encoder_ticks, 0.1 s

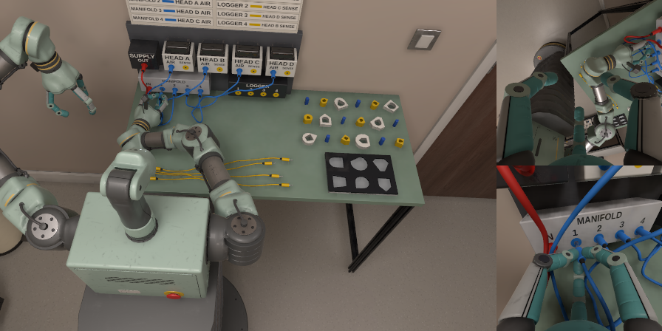R joints 77 -18 -116 60 43 -107 -86, 673 116 932, 97 -20 -15, -25 -79 -56, 8, tips 0 -9 145, 12 6 146, -11 5 146. L joints 109 53 -73 104 -118 141 6, 420 265 1169, 0 -17 -98, 100 1 -1, 74, tips 0 45 147, 39 -23 147, -39 -22 146. Torso joints 353. Base. Camera -296 -199 2035, 53 -2 -85, 4 -100 5
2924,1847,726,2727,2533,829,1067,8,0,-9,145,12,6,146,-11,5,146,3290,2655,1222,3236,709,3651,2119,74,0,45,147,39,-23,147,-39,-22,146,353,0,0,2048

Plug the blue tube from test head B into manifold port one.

2924,1843,723,2714,2531,840,1061,0,0,5,137,-8,-5,133,8,-5,133,3290,2655,1222,3235,709,3651,2119,75,0,45,147,39,-23,147,-39,-23,146,353,0,0,2048
